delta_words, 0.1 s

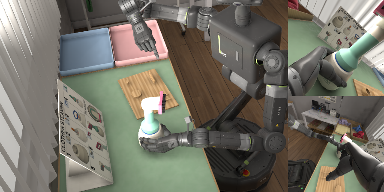R -29 864 1213, 40 92 1, 9 -2 -100, 70, tips 15 -12 123, 15 102 125, 6 43 74, -10 41 66, -22 39 60. L -74 1132 958, -66 26 70, 73 1 68, 96, tips 16 18 120, 22 -100 126, 5 -101 127, -12 -103 122, -28 -98 106. Base. Camera 1192, -6 68 73, 100 9 0

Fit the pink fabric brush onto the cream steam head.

R left 1 away 4 ccw 1 open 1t501500500i500503499m500500500r500500500l500500500 L down 2 away 2 tipright 1 close 8t498486503i498514503m499509500r500506501l500499500 B500500500
